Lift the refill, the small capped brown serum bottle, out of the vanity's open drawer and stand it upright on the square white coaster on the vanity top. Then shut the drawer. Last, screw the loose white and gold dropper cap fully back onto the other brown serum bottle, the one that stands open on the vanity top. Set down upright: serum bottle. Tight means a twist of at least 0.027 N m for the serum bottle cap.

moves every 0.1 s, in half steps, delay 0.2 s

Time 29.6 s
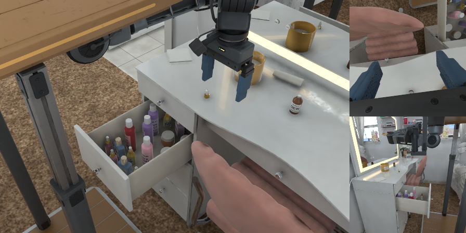C544 R532631405500600500430500572094e528604488

R499498499
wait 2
Re500498500
Re500496503
R497498500
Re499496504
Re499494504
Re499490504
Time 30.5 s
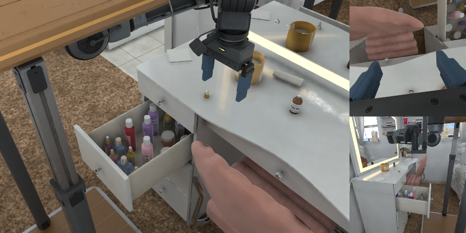C544 R532631405500600500430500572094e528603489

Re499492504
R499498499e498488506
Re499488504
Re499490504
Re498488506
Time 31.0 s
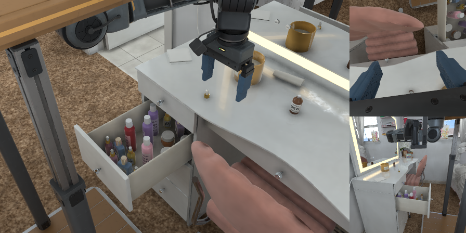C544 R532631405500600500430500572094e528601490

Re497496503
Re497494503
Re496488504
Re495486506
Re493488505
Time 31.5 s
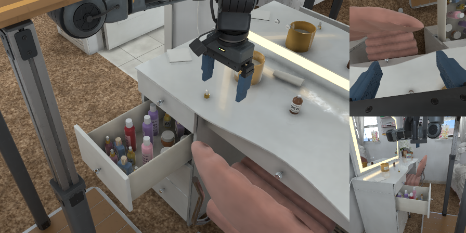C544 R532631405500600500430500572094e528598490

Re495486503
Re495488503
Re495488503
Re495488503
Re495488503
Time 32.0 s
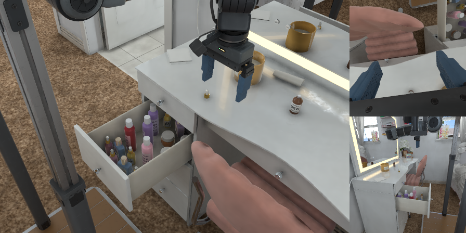C544 R532631405500600500430500572094e526594491

Re495488503
Re493490502
Re492488503
Re492484503
Re492484503
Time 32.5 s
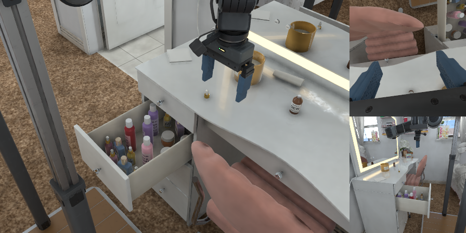C544 R532631405500600500430500572094e525591492

Re492484503
Re492484503
Re493486502
R499496499e493488502
R499494499e494492500
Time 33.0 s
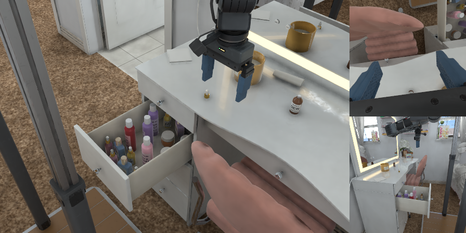C544 R532631405500600500430500572094e523587493

Re496492502
hold
Re497496500
hold
hold
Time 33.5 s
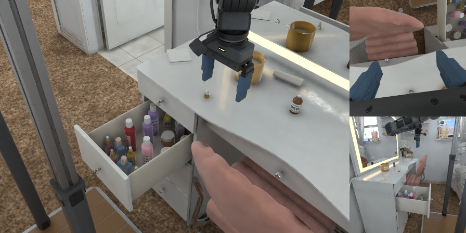C544 R532631405500600500430500572094e522586493

hold
hold
hold
hold
R498496496499500499500
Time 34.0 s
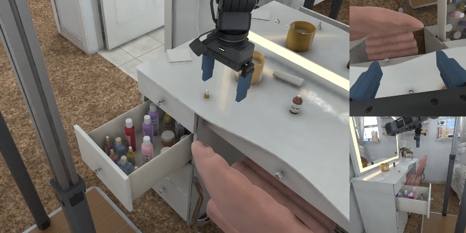C544 R532631405500600500430500572094e522586493

R500496494497502497500
R501496490496504499500e497514497
R501496487493506499500e493522499
R503494484490506496500e490526499
R506494481488506495500e489530498
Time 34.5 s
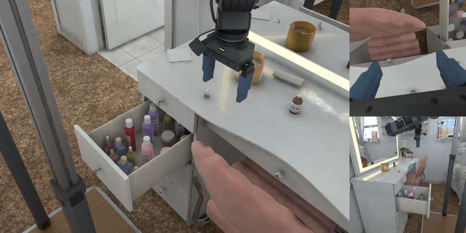C544 R532631403501600496433504574094e521588492

R507494480488506495500e488536495
R507492477487508494500e486542495
R511490475484510491500e481546497
R513490474482510490500e480548493
R514488475482508490500e477552490
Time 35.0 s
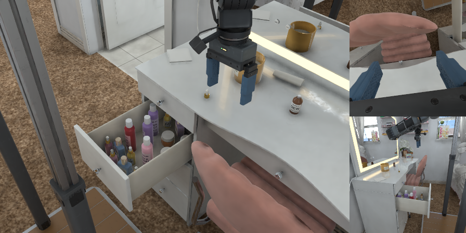C544 R535629398505599485438515577094e518598491

R515486474481508488500e474556487
R518484476479508487500e471560485
R521482479481508486500e468564485
R524482481481508483500e465566480
R526482486481506483500e459566477
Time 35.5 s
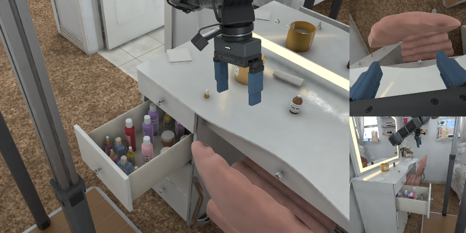C544 R540626392514594467447535577094e511612488

R528480490479502481500e454568473
R531480495480500480500e451568470
R533482502483500480500e450568466
R533484511484498478500e447566461
R534486516486494477500e442566457
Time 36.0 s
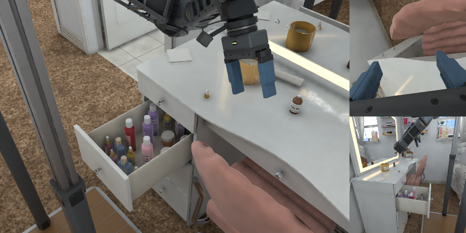C544 R548622390527583451456556571094e500630480

R533492523489492477500e439564451
R530496532492490479500e436560449
R529502539493488481500e434556445
R526508547495486482500e431554439
R522516554498484485500e429550435
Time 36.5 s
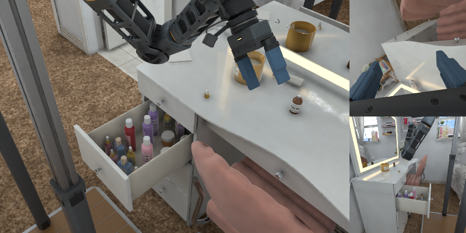C544 R557621399548570447464571561094e484646468

R516524560502482486500e429544432
R510532565505482488500e428538431
R501540568507482493500e427532428
R492546570510480495500e427526425
R482554569510480498500
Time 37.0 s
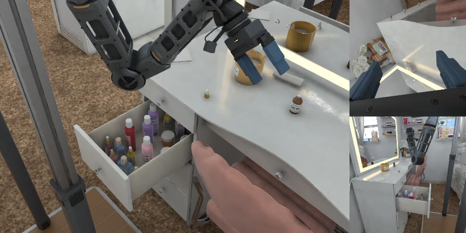C544 R560629414561565455463573557094e465657450

R473562570513480501500
R465566567514482505500
R453570562516484509500
R443574559516486512500e434498426
R434578554516486515500e436492427
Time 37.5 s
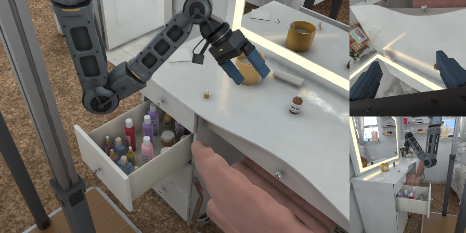C544 R553645432565571473453566558094e447660429

R425578546515488519500e440488429
R416576541516490522500e444482427
R411572534516494522500e446478428
R407568527514496523500e449474431
R402564520514496526500e452472434
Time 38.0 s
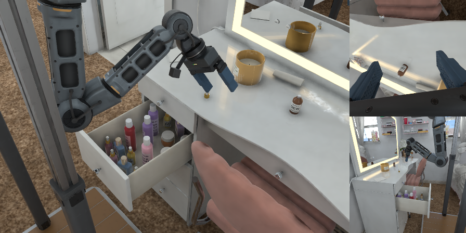C544 R533666444555583488438549561094e431656409

R399560515512498526500e456470438
R399554509512500526500e458468442
R401548503509502526500e463466446
R402542499507502525500e466466448
R406536495506504524500e470466452
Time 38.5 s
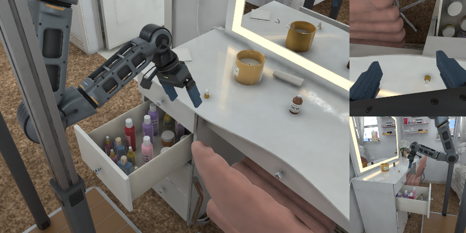C544 R507682447535594497429528565094e420648392

R410530493506504524500e473468458
R414526491504504522500e476468460
R421520489503506521500e479470466
R428516487501506520500e482472469
R436512488501504517500e484474473
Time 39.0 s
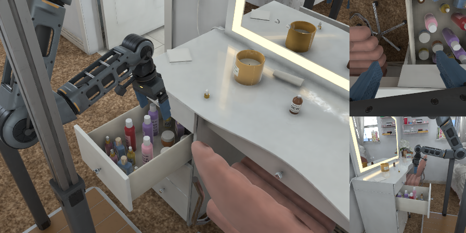C544 R484690445515599500428511568094e413639381

R443510489501504514500e487478475
R451506492501504514500e490482481
R461504492501504511500e492484485
R470502492501502508500e492488488
R480500493e495492490
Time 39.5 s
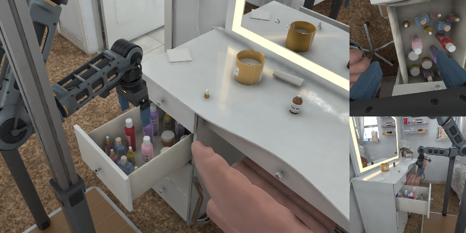C544 R470693443502600500430502571094e410633375

R490498496500500503500e498496496
R496498499
hold
hold
hold
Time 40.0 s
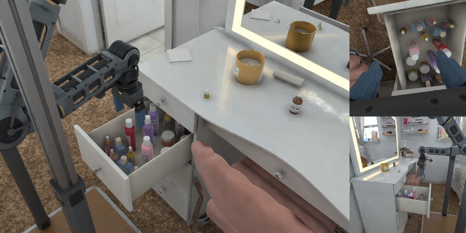C544 R468693442500600500430500571094e409632374

hold
hold
R499496499
hold
R497496497
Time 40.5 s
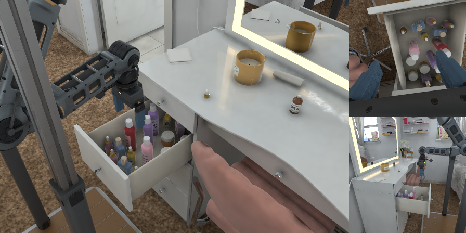C544 R468693442500600500430500571094e409632374

R499496499
hold
hold
R500502497
R498506496500500500493
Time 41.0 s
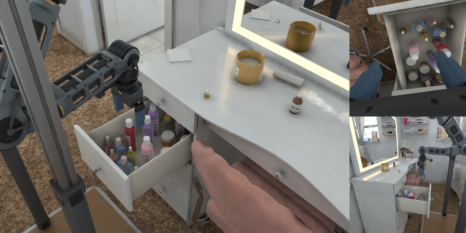C544 R468693442500600500430500571094e409632374

R500518494
R502530491500500500484
R502542489
R503552487500500500487
R503558487
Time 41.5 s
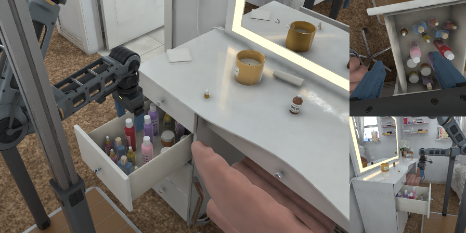C544 R468700440500600500430500571078e408632374

R505558488501500499491
R502560491
R502562494500500500491
R501564496
R500566497500500500491
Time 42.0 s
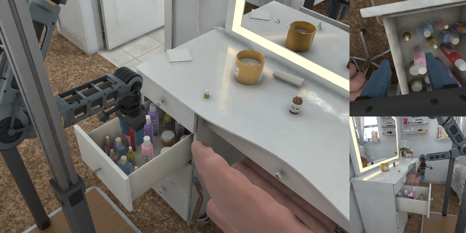C544 R469716438500600500430500571051e409634375

R499564499
R499562499501500499494
R499554499
R499544499
R499530499
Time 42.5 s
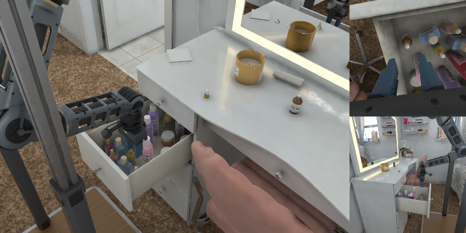C544 R469733438500600500430500571037e411637379

R500518497e509506502
R500508497e508502499
Re504502498
hold
hold
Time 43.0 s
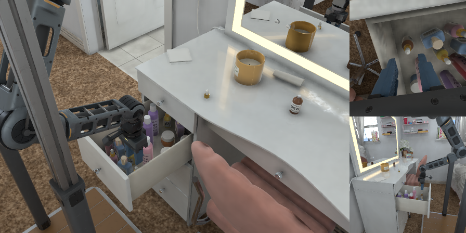C544 R469738437500600500430500571037e413639380

hold
R500500500
R500504500
R500508500
R499508499
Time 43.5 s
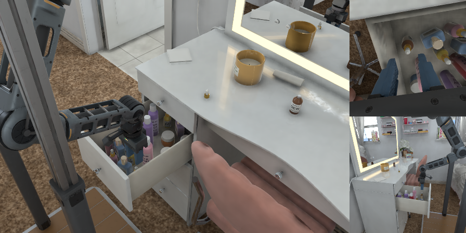C544 R469739438500600500430500571037e413639380

R499510499
R499510499
R500510500
R501508499
R501508499
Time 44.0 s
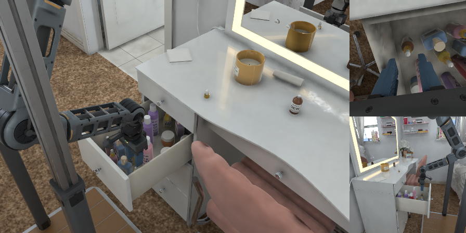C544 R469742437500600500430500571037e414640381

R500510500
R499510501
R500510500
R500510500
R500510500
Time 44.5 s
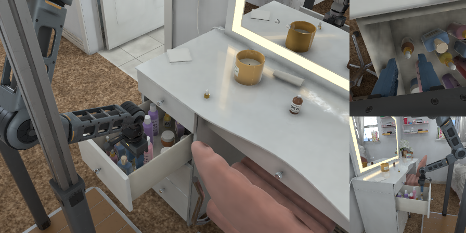C544 R470745438500600500430500571037e414641382

R499508499
R499510499
R499510499
R499510499
R499510499
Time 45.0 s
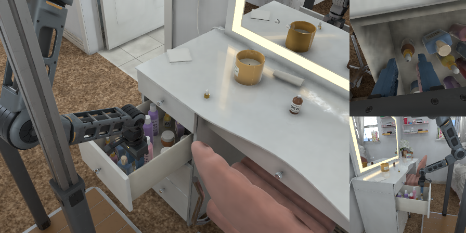C544 R470748438500600500430500571037e415642383

R500510500
R500510500
R500508500
R499508499
R497508500
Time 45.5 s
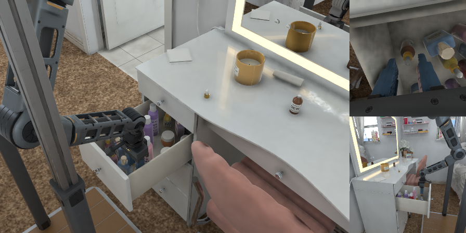C544 R470751438500600500430500571037e416643385

R497510500
R500510500
R500510500
R500508500
R500508500
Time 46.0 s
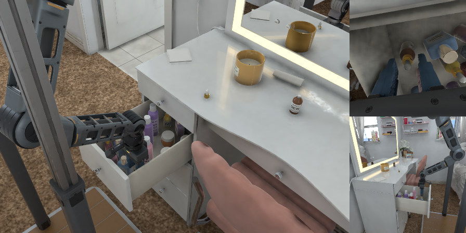C544 R469755438500600500430500571037e417644386

R499510499
R499510499
R499508499
R500508500
R500506500
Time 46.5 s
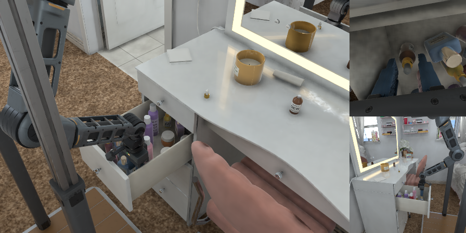C544 R469757438500600500430500571037e418645387

R500502500
hold
hold
R499498499500500500495
hold
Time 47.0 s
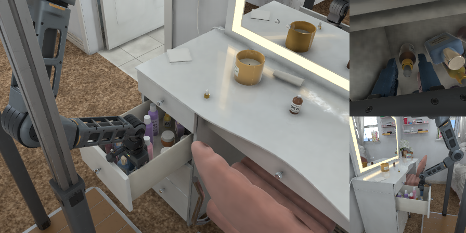C544 R470759438500600500430500571037e418645388

hold
hold
hold
R500498500500500500495
hold
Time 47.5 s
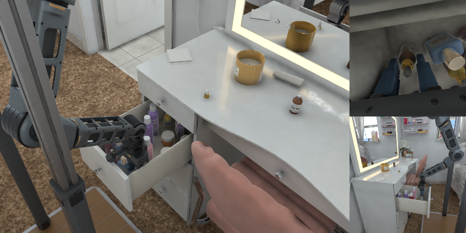C544 R469759438500600500430500571032e418645388

R500498500500500500495
hold
R499496499500500500495
hold
R499498499500500500495
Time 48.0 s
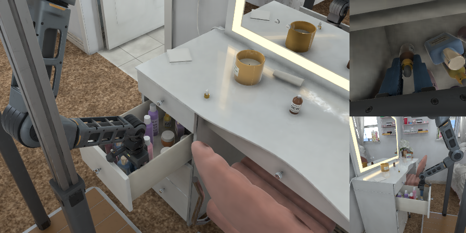C544 R469759438500600500430500571019e418645388

R500498500
hold
hold
hold
R499492499
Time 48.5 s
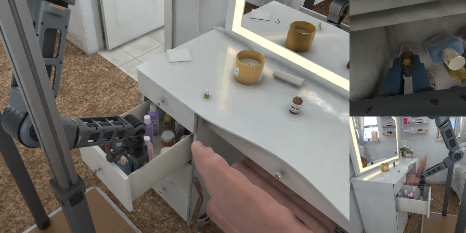C544 R469759438500600500430500571018e418645388

R500488500
R499484499
R499480499
R499472499
R500464500
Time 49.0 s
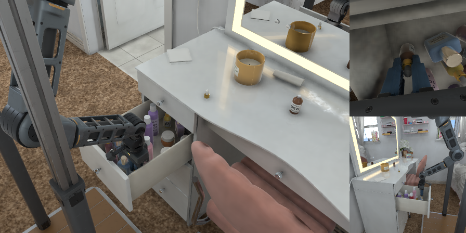C544 R469756438500600500430500571018e417645387

R500456500
R500450500
R499442499
R500434500
R500426500
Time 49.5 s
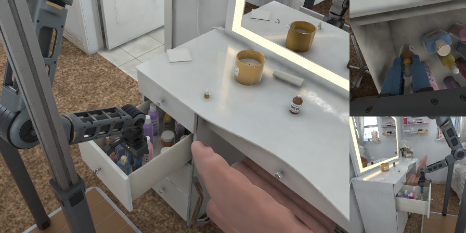C544 R470745438500600500430500571018e414641383

R501420501e491478476
R499418501e491478476
R496418504e490480481
R492418509
R490418515
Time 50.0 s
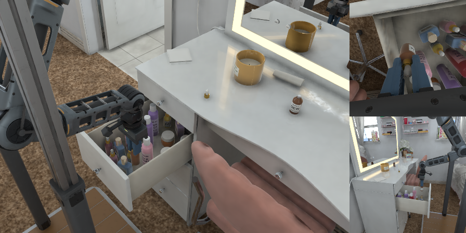C544 R469725438500600500430500571018e411636377

R487420521
R483426528
R479432542
R475440553
R473446561
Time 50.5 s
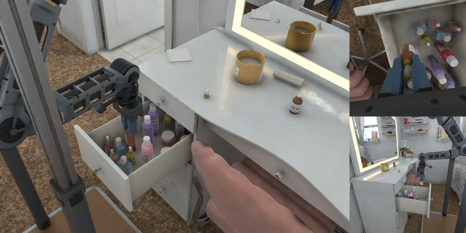C544 R466705445500600500430500571018e409634376

R473450564501500499500
R478452564
R484452563503500497500
R488452564504500496500
R494452567507500495500
